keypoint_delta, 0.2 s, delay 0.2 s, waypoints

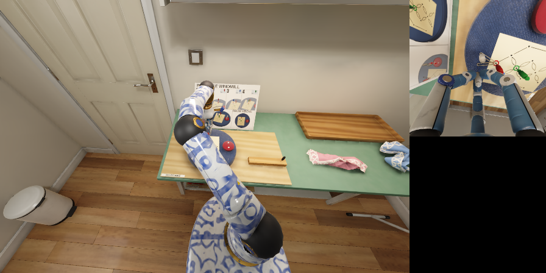R 8 615 596, 0 100 1, -34 1 -94, 9, tips 0 -12 146, 11 6 147, -11 6 146. Base. Head 0 50. Camera 1539, 0 77 64, 100 0 0

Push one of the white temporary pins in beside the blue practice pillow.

R500470500497500492503500508t500503498i495497498m504498498 B500500500 E499500
